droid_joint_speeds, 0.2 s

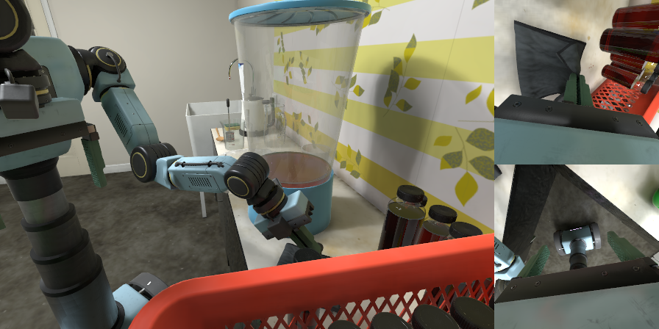R joints 94 27 -84 104 -84 97 -102, 411 -79 1060, 0 0 -100, 0 -100 0, 110. L joints 40 -9 4 63 -25 -65 103, 670 232 855, 60 23 -77, 77 11 63, 3. Torso joints 303. Camera 792 -176 1224, -52 76 -40, 83 55 -3

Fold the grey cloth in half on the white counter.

[0.00, 0.00, 0.00, 0.00, 0.00, 0.00, 0.00, 0.00, 0.13, 0.06, 0.01, -0.62, -0.09, 0.58, 0.27, 1.00, 0.000]
